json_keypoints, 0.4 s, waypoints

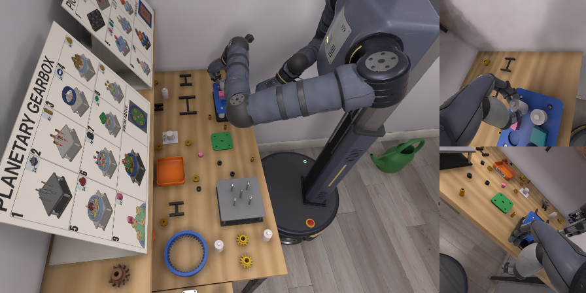R 271 -39 872, 0 0 -100, 94 35 0, 40, tips 15 19 124, 24 74 125, 6 74 125, -10 40 66, -22 40 59. L 451 -129 914, -15 5 -99, -86 49 15, 19, tips 15 -28 124, 24 -63 125, 6 -62 125, -10 -43 56, -22 -42 51. Base. Camera 399 740 1710, 3 -56 -83, -99 -10 3
{"right": {"points": [271.4, -39.2, 992.1, 243.1, -49.4, 872.2, 299.3, -28.7, 872.1], "thumb": [14.8, 19.2, 124.4], "index": [23.7, 74.1, 124.9], "middle": [6.2, 74.1, 125.2], "ring": [-9.7, 39.9, 66.1], "little": [-21.7, 39.6, 59.2]}, "left": {"points": [468.7, -134.7, 1032.9, 433.7, -119.6, 917.4, 467.5, -139.0, 911.3], "thumb": [15.3, -28.2, 124.1], "index": [24.3, -62.8, 125.4], "middle": [6.1, -62.3, 125.3], "ring": [-10.2, -42.8, 55.8], "little": [-21.9, -42.3, 50.9]}, "base": [0.0, 0.0, 0.000]}

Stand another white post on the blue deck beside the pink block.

{"right": {"points": [271.3, -40.3, 992.1, 243.0, -50.3, 872.1, 299.3, -29.4, 872.1], "thumb": [14.9, 19.3, 124.4], "index": [23.6, 74.2, 124.9], "middle": [6.1, 74.2, 125.1], "ring": [-9.8, 40.0, 65.9], "little": [-21.5, 39.6, 59.3]}, "left": {"points": [470.1, -132.7, 1030.1, 441.8, -121.3, 913.4, 462.7, -133.4, 909.7], "thumb": [17.0, -45.2, 119.0], "index": [22.8, -54.0, 122.7], "middle": [5.9, -54.5, 122.2], "ring": [-10.2, -43.7, 55.3], "little": [-21.2, -41.4, 51.4]}, "base": [0.1, 0.0, 0.000]}
